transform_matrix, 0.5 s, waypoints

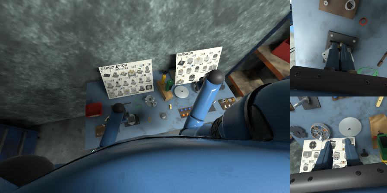R 406 -448 288, 27 -20 -94, 2 98 -20, 30. L 353 94 79, -3 0 -100, 100 8 -3, 8. Base. Camera 93 -13 931, 45 -9 -89, -20 -98 0
right matrix: -0.963 0.020 0.270 0.406 -0.035 0.980 -0.197 -0.448 -0.268 -0.199 -0.943 0.288; gripper: 0.030
left matrix: -0.082 0.996 -0.029 0.353 0.997 0.082 -0.001 0.094 0.002 -0.029 -1.000 0.079; gripper: 0.008
base: 0.000 0.000 0.000

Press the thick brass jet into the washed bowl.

right matrix: -0.963 0.020 0.270 0.406 -0.035 0.980 -0.196 -0.448 -0.268 -0.198 -0.943 0.288
left matrix: -0.011 1.000 -0.002 0.374 1.000 0.011 -0.002 0.048 -0.002 -0.002 -1.000 0.053; gripper: 0.000
